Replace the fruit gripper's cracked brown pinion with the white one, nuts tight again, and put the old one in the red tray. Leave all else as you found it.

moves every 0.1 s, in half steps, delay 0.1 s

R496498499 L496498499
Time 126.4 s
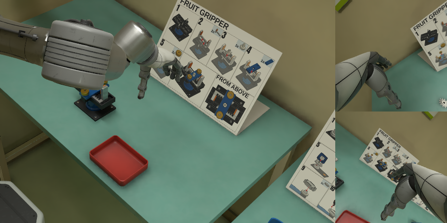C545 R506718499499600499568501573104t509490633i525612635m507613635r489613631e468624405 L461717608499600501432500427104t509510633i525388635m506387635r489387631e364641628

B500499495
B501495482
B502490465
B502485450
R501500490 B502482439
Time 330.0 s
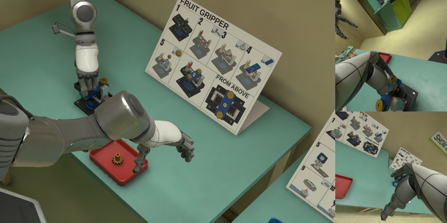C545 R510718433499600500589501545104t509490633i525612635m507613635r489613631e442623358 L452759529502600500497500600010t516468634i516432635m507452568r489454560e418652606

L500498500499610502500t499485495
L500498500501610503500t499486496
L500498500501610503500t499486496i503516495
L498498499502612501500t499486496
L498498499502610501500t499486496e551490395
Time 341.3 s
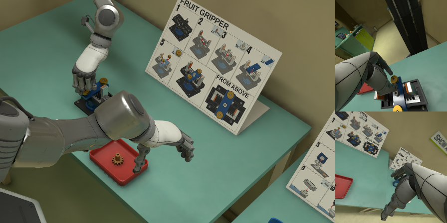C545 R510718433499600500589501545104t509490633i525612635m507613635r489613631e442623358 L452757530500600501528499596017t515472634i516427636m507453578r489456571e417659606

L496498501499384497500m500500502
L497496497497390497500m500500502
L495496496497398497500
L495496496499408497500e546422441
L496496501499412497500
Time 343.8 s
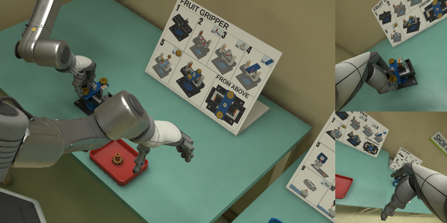C545 R510718433499600500589501545104t509490633i525612635m507613635r489613631e442623358 L454759529499600501450500414011t515469634i516431636m507453580r489456571e428673586

L497500501500536500500t501484495i502515495
L497500501500568500500t501483495i502516495m500500497r500500497e495454528
L497498501498592499500t501483495m500500497r500500497
L497498501498604499500t501484495m500500497r500500497e480434548
L497498501498604499500t501484495m500500497r500500497
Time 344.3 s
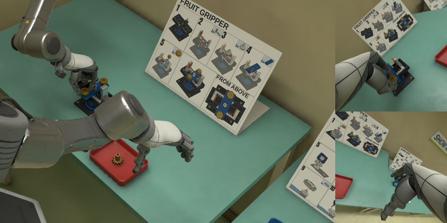C545 R510718433499600500589501545104t509490633i525612635m507613635r489613631e442623358 L453759528500600502408501460010t515468634i516433635m507453574r489456566e426662594

L497498501497602501500t501484495m500500497r500499497e455460567
L497498501497600501500t501484495m500500497r500499497
L497498501498596499500t501483495m500500497r500499497
L497498501498590499500t501483496m500500497r500499498e471466533
L497498503497588501500t501483496m500499497r500499498
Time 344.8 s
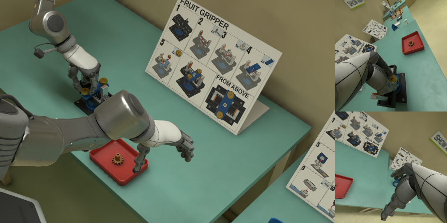C545 R510718433499600500589501545104t509490633i525612635m507613635r489613631e442623358 L452759528501600502412500547010t515469634i516433635m507452570r489455561e417651607

L497498503497588501500t501483495r500499499
L497500503497588501500t501483495r500499499
L499500502497590501500t501484495
Re501504498 L497500501499594502500t501484495i503515495e507520492
L497498501499600502500t501484496
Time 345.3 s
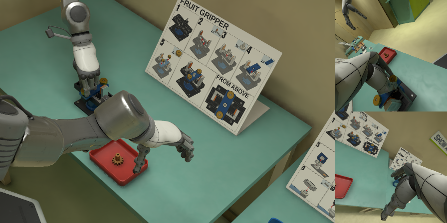C545 R510718433499600500589501545104t509490633i525612635m507613635r489613631e443623358 L452759529502600500475500597010t515468634i516432635m507452568r489454560e415650609

L497500503499606502500t501483495
L497500501499608502500t501485496i502516495
L497500501501608503500t501485496
L498500499501608503500t500485496e563508409
L498500499502610501500t501485496
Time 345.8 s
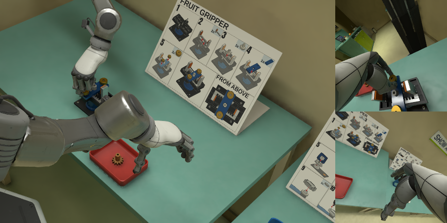C545 R510719433499600500589501545104t509490633i525612635m507613635r489613631e443622358 L452759530501600498567500574010t516467634i516431635m507452568r489454560e427655594

L498500499502610501500t501485496i503517495
L498500499502610501500t501485496
L498500499502610501500t501485496
L498500499502608501500t500485496e529498417
L498500499504608499500t500484496e524502426
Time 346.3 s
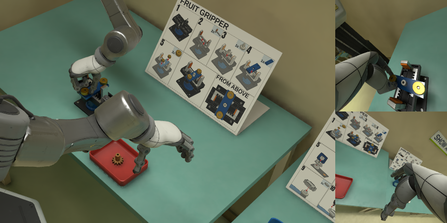C545 R510718433499600500589501545104t509490633i525612635m507613635r489613631e443623358 L453759530500600498599500483010t516468634i517432636m507452568r489454560e437654572

L500500500503610499500t500484495
L498500499503610499500t500484495
L498500499502608501500t500484495e512476449
L498498499502600501500t500484495
L498498499503584499500t500484496
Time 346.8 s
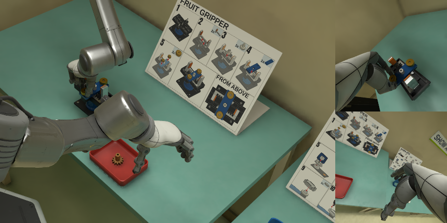C545 R510718432499600500589501545104t509490633i525612635m507613635r489613631e443623358 L454759530498600499540500408010t516468634i517432636m507452568r489454560e441647558

L498498499501550498500t500484496
L498498499500518500500t500484495
Lt500485495
Lt500485495
Lt500488497i501513496
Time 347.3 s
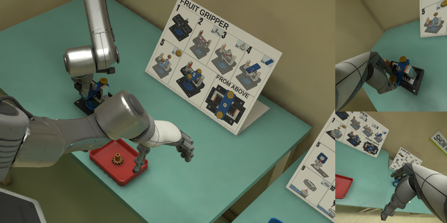C545 R510718433499600500589501545104t509490633i525612635m507613635r489613631e443623358 L454759529498600500519500402010t516467634i517431636m507452568r489454560e441644555

Lt500496499i500504499
Lt500501500i501500500
L496500501i501499500
L496498501501492498500t500501500
L497494501501462498500t500501500i500499500
L497490501500426500500t499503500i499497500
L497488501498402499500t499504500i499496500
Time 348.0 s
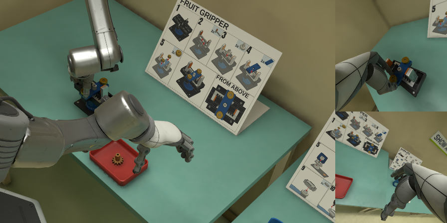C545 R510718432499600500589501545104t509490633i525612635m507613635r489613631e443623358 L454758529499600500545501411014t515470634i517428636m507452568r489454560e441647558

L497488501498388499500t500503500
L497492501497382501500t500501500i500499500m500501505r500502504
L497498501497382501500m500501506r500501506
L497500501500382500500m500500506r500501506
L497498503500380500500i500501499m500500505r500501506
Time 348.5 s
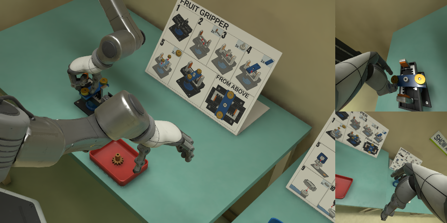C545 R510718433499600500589501545104t509490633i525612635m507613635r489613631e443622358 L453757530500600500600500496018t515473634i516425636m507453573r489455566e435658577

L495498503498380499500m500499504r500501505
L495500503496382499500m500500502r500501504
L497500503496382499500m500500502e437508597
L497500503498380499500m500500502
L497498501499380497500m500500502
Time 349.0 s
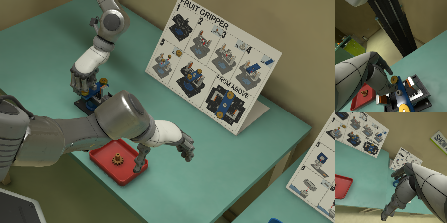C545 R510718433499600500589501545104t509490633i525612635m507613635r489613631e443623358 L452757530500600501549499587017t515473634i516426635m507453578r489456571e421660602

L497498501497380497500m500500502
L496496501497386497500
L494496498497390497500m500500502
L497496497499398497500
L497496497499406497500
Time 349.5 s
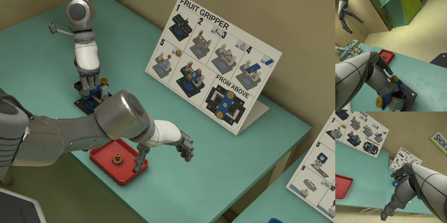C545 R510718433499600500589501545104t509490633i525612635m507613635r489613631e443623358 L452757529500600501450499586017t515473634i516426635m507453580r489456571e417645607

L498496499499412497500e541452444
L497498503499412497500e522500471
L496500507501408496500e504548501
L494500506503404497500e492592518
L492500506504398499500e503602499
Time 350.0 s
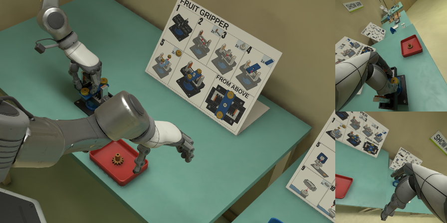C545 R510718433499600500589501545104t509490633i525612635m507613635r489613631e443622358 L453756528500600499402501519017t515473634i516426635m507453580r489456571e421649602

Re500510494 L491500501504392501500e524594466
L495502496504388499500e534584441
L497504495504386499500e532584433
L495508496504392499500e525578437
L494510500504410499500e521556442
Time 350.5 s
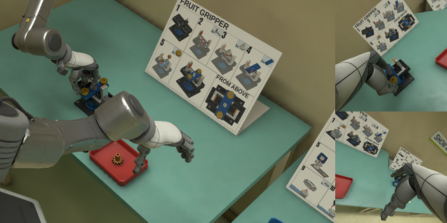C545 R510719432499600500589501545104t509490633i525612635m507613635r489613631e443623358 L454758528499600499432499427017t515473634i516426635m507453580r489456571e426671591

L496506501504446499500e515528461
hold
hold
hold
Lt501496500i500502500
